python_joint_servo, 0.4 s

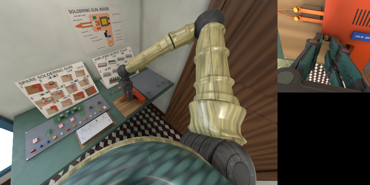R joints 123 40 42 120 -70 -62 -125, 601 -186 874, -14 -2 -99, 11 -99 0, 16. Torso joints 606. Base. Head -27 47. Camera 122 -37 1455, 61 -30 -73, -45 -89 0
arm.servo_j([2.145, 0.696, 0.737, 2.086, -1.228, -1.080, -2.179])
arm.gripper.move(0.016)
torso.move(0.606)
base.move(0.000, 0.000, 0.000)
head.move(-0.463, 0.819)

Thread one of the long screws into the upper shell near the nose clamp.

arm.servo_j([2.114, 0.699, 0.780, 2.094, -1.339, -1.164, -2.878])
arm.gripper.move(0.000)
torso.move(0.608)
head.move(-0.460, 0.818)
